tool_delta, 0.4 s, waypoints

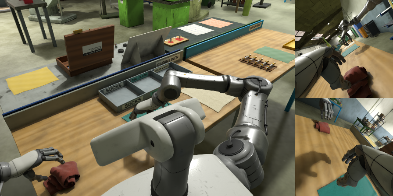R -24 642 692, 0 100 0, -98 0 22, 59, tips 12 13 134, 25 88 136, 7 88 135, -12 89 131. L -367 670 487, 36 87 34, -63 50 -60, 67, tips 12 -10 134, 25 -93 135, 7 -92 135, -12 -93 131. Base. Camera 755, -1 58 82, 100 1 0

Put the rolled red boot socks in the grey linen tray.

R500500500500500500499t500500500i500500500m500500500r500500500 L502489496471502504518t499509499i500491500m500491500r500491500 B500500500
